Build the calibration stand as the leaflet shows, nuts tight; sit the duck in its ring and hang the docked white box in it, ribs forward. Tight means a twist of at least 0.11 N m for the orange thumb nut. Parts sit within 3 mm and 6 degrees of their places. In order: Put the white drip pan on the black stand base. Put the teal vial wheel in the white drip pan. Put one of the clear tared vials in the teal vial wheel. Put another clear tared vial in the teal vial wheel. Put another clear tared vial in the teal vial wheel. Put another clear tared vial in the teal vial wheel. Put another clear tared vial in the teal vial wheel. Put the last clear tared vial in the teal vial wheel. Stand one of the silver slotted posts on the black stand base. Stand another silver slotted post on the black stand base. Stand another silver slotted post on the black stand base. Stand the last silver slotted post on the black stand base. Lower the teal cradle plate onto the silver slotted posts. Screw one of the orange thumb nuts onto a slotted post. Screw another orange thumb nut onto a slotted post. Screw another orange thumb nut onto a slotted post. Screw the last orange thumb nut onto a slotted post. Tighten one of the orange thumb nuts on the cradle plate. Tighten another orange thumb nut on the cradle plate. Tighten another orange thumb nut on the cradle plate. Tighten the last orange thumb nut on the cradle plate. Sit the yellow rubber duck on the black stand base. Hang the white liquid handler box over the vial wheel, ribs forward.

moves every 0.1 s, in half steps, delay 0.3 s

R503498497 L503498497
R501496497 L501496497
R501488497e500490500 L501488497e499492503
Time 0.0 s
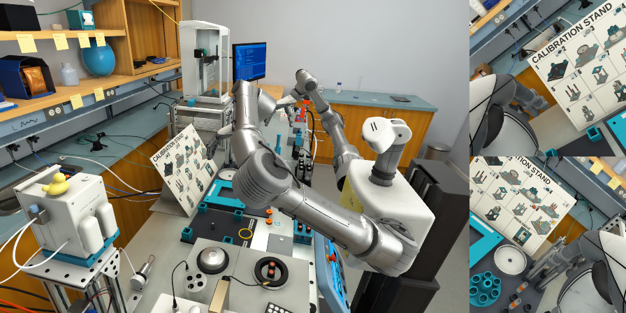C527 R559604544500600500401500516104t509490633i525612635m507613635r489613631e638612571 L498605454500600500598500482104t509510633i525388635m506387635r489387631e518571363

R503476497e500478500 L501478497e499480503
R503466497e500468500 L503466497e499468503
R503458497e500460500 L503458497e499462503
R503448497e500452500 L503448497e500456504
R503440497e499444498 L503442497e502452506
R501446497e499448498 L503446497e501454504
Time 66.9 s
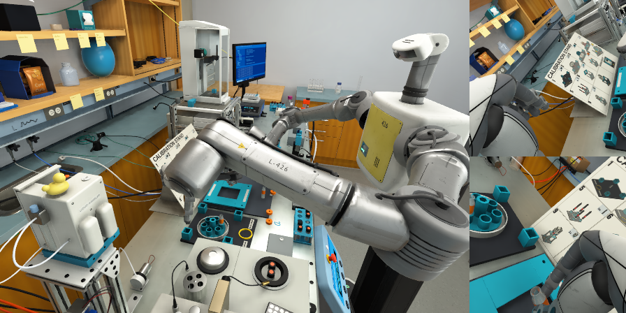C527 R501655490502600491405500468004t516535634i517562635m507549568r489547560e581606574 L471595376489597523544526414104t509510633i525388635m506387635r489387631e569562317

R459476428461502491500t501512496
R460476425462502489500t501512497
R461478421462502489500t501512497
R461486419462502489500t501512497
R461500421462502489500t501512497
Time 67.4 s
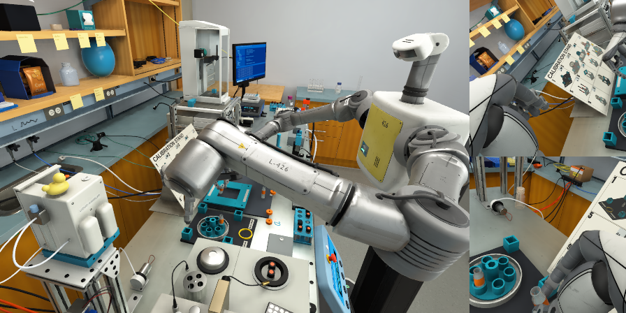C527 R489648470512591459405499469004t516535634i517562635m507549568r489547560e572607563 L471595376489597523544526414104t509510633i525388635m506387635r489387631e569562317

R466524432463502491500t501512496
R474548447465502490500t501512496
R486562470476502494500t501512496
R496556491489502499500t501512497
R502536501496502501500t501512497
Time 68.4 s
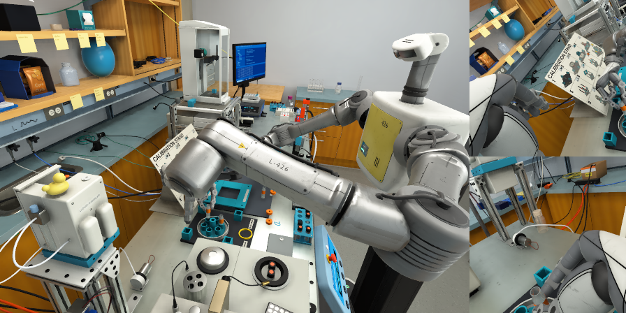C527 R478657447522564426404499471004t516535634i517562635m507549568r489547560e565619541 L471595376489597523544526414104t509510633i525388635m506387635r489387631e569562317

R499510504t501512497
R499510504501500498500t501512497
R501510504t501512496
R503514503t501512496
R503518503t501512496
R502522501t501512497
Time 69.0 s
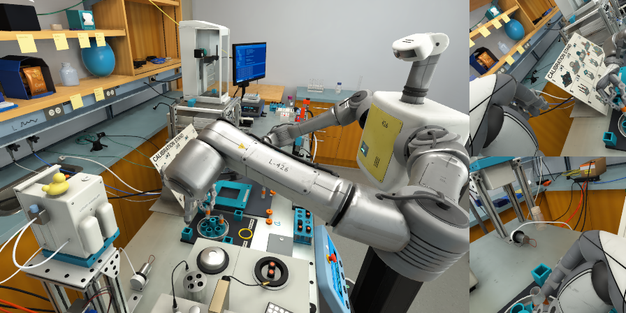C527 R477659447523565427404501471004t516535634i517562635m507549568r489547560e565619540 L471595376489597523544526414104t509510633i525388635m506387635r489387631e569562317

R502524501t501512497
R504516501t501512497
Rt501512496i502489497
Rt501512496
Rt500512496
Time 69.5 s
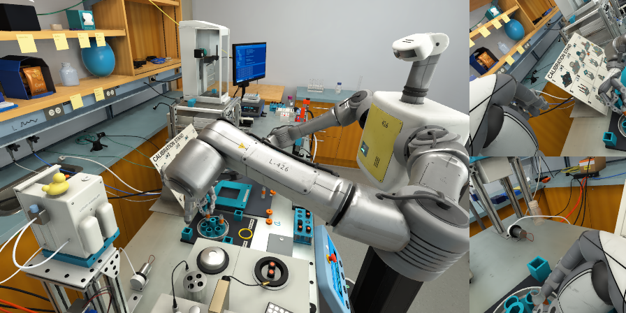C527 R477665448523565427404501471004t516535634i517562635m507549568r489547560e565621538 L471595376489597523544526414104t509510633i525388635m506387635r489387631e569562317

Rt500511497i501488496
Rt500511497
Rt500511497
R505496503t500511497
Rt500511496
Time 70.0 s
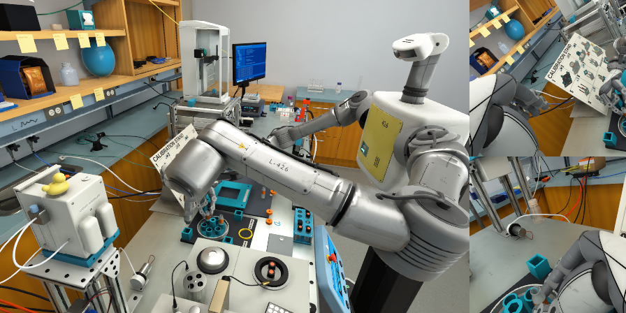C527 R477666448523565427404501471004t516536634i518563636m507549567r489547560e566622538 L471595376489597523544526414104t509510633i525388635m506387635r489387631e569562317

Rt500511496
Rt500511497
Rt500511497
Rt500510498i502490497
Rt500504499i501496499
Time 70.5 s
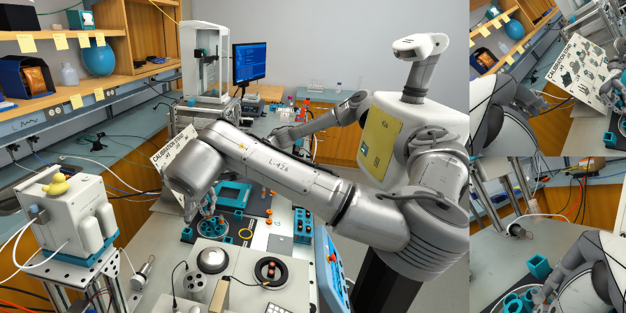C527 R477666448523565427404501471004t516536634i517563636m507548567r489547560e566622538 L471595376489597523544526414104t509510633i525388635m506387635r489387631e569562317

Rt500500499i500501500
hold
Rt500499500
Rt500499500i500501500
Rt499498500i499502500
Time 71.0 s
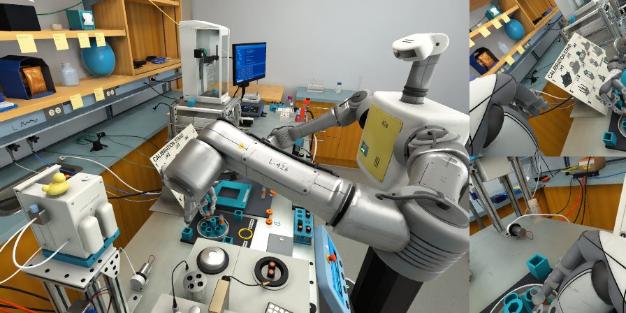C527 R477666448523565427404501471005t516535634i517564636m507548567r489547560e566622538 L471595376489597523544526414104t509510633i525388635m506387635r489387631e569562317

Rt499495500i499507499m500500502r500499502
Rt499494500i499507499m500499505r500497506
Rt500497501m500497506r500497507
R502496501m500499507r500498507
R503474503t500501500e486482503
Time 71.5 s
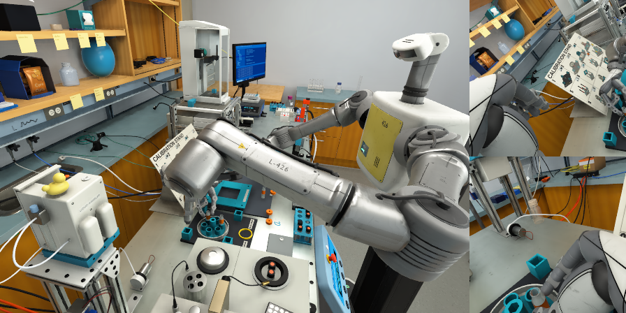C527 R477666448523565427404501471010t515531634i517567636m507548568r489547561e566622538 L471595376489597523544526414104t509510633i525388635m506387635r489387631e569562317

R505450505502498501500m500501505r500500503e487472516
R523444527508492506500m500500502
R548456552513484511500m499500502
R568474573516480514500m499500502
R576490582516480514500
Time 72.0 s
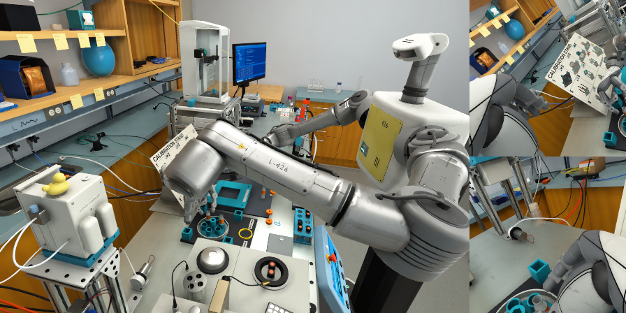C527 R477661448523565428404501471015t515529634i516573635m507547577r489543570e565619541 L471595376489597523544526414104t509510633i525388635m506387635r489387631e569562317

R581504585516478514500
R581508585516478514500
R579510585518478514500
R577512586518478514500
R578510581518476514500
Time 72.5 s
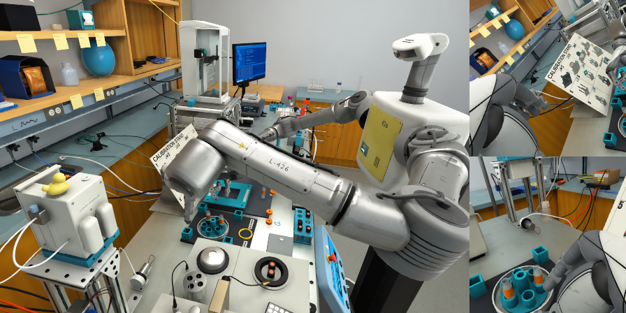C527 R493656465524577441410494457014t515529634i516573635m506546580r489544571e574614561 L471595376489597523544526414104t509510633i525388635m506387635r489387631e569562317

R580510579516476515500e553462563
R582508580516478515500
R583506584518478514500
R583504584518478514500
R583504582518478514500
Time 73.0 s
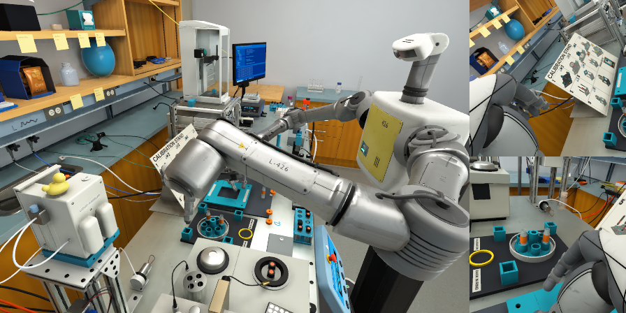C527 R512659486521588458421490439015t515529634i516573635m506546580r489544571e589607580 L471595376489597524544526414104t509510633i525388635m506387635r489387631e569562317

R581502583518478514500
R579500585518478516500
R580500587518478516500
R579502585518478514500
R577502586518478514500
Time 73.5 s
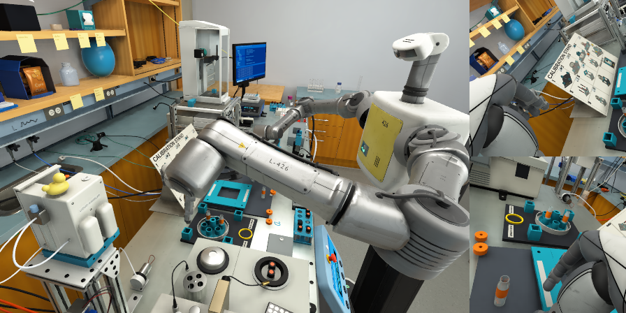C527 R532660508514596476435491425015t515529634i516573635m506546580r489544571e608595594 L471595376489597523544526414104t509510633i525388635m506387635r489387631e569562317

R577500586518478514500
R581498585518480514500
R583500582518480514500
R583504582518480514500
R581508583518478516500
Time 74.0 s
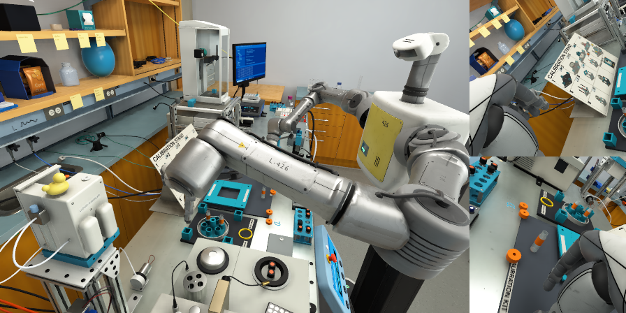C527 R552660530502600494451496413015t515529634i516573635m506546580r489544571e627576603 L471595377489597523544526414104t509510633i525388635m506387635r489387631e569562317

R578512579518480514500
R575518576518480514500
R558528558513486509500
R536536534508492506500
R516528514504496501500
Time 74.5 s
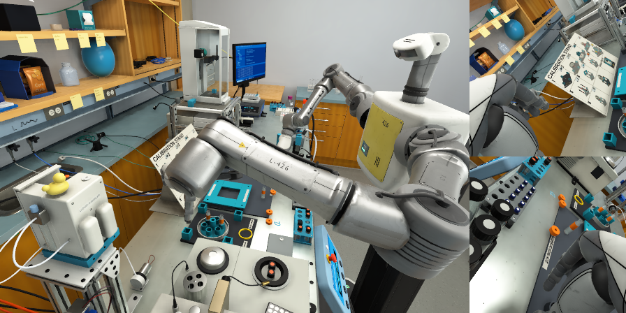C527 R571662552488599508467504406015t515529634i516573635m506546580r489544571e642553603 L471595377489597523544526414104t509510633i525388635m506387635r489387631e569562317

R505512505
hold
hold
hold
hold
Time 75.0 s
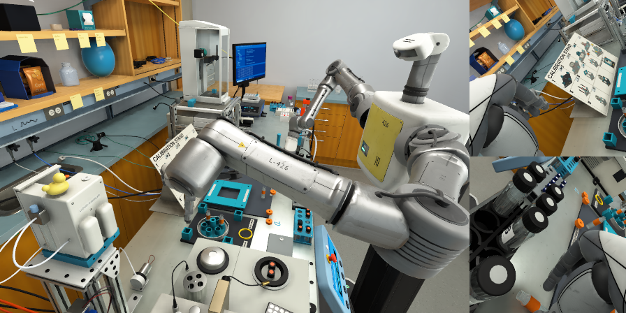C527 R580668561482597514474509404015t515529634i516573635m506546580r489544571e644550602 L471595377489597523544526414104t509510633i525388635m506387635r489387631e569562317

hold
R501500498
R501500496
hold
hold
hold
